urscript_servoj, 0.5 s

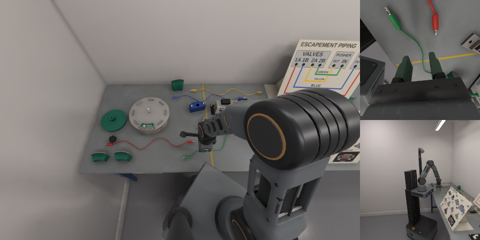R joints -52 24 135 0 21 -72, 251 248 69, 0 -1 -100, 82 57 -1, 40. Torso joints 573. Base. Head 35 60. Camera -6 205 734, 41 29 -87, 57 -82 0
servoj([-0.9138, 0.4185, 2.3561, -0.0049, 0.3745, -1.2571])
rq_move(146)
set_torso([0.573])
set_base([0.000, 0.000, 0.0000])
set_head([0.6123, 1.0480])

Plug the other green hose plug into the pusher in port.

servoj([-1.1247, 0.4524, 2.3959, 0.0104, 0.3031, -1.3549])
set_base([0.000, 0.000, 0.0002])
